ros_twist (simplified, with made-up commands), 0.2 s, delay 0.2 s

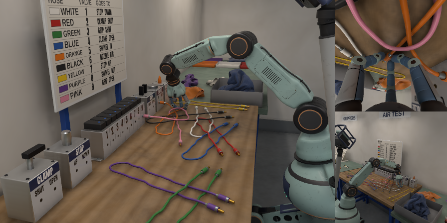R 542 -226 16, -12 -41 -91, 94 -35 3, 12, tips 0 -24 147, 8 4 146, -9 4 146. Base. Camera 179 1203 461, 28 -91 -30, -96 -29 -1

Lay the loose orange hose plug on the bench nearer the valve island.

twist: {linear: {x: 0.001, y: 0.002, z: -0.010}, angular: {x: 0.00, y: 0.00, z: 0.00}}
gripper: {position: 0.017}
thumb: {thumb_x: 0.000, thumb_y: 0.102, thumb_z: -0.066}
index: {index_x: -0.125, index_y: -0.070, index_z: -0.122}
middle: {middle_x: 0.126, middle_y: -0.072, middle_z: -0.122}
cmd_vel: {linear: {x: 0.000, y: 0.000}, angular: {z: 0.00}}
